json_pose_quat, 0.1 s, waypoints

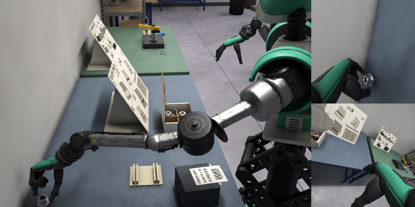R 306 -393 188, 0 0 -100, 100 0 0, 96, tips 15 -12 123, 21 106 124, 4 106 125, -13 107 122, -28 104 102. L 643 599 35, 0 53 -85, -100 0 0, 30, tips 15 -16 124, 15 -78 125, 6 -43 74, -10 -40 66, -21 -39 59. Base. Camera 38 1099 717, 37 -81 -47, -91 -41 -1
{"right": {"position": [0.306, -0.393, 0.188], "rotation": [0.000, -0.707, -0.707, 0.000], "gripper": 0.096, "thumb": [0.015, -0.012, 0.123], "index": [0.021, 0.106, 0.124], "middle": [0.004, 0.106, 0.125], "ring": [-0.013, 0.107, 0.122], "little": [-0.028, 0.104, 0.102]}, "left": {"position": [0.643, 0.599, 0.035], "rotation": [0.193, -0.680, 0.680, 0.196], "gripper": 0.030, "thumb": [0.015, -0.016, 0.124], "index": [0.015, -0.078, 0.125], "middle": [0.006, -0.043, 0.074], "ring": [-0.010, -0.040, 0.066], "little": [-0.021, -0.039, 0.059]}, "base": [0.000, 0.000, 0.000]}

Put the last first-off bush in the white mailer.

{"right": {"position": [0.306, -0.394, 0.188]}, "left": {"position": [0.644, 0.599, 0.031], "thumb": [0.015, -0.015, 0.124], "ring": [-0.010, -0.040, 0.065], "little": [-0.021, -0.040, 0.058]}}
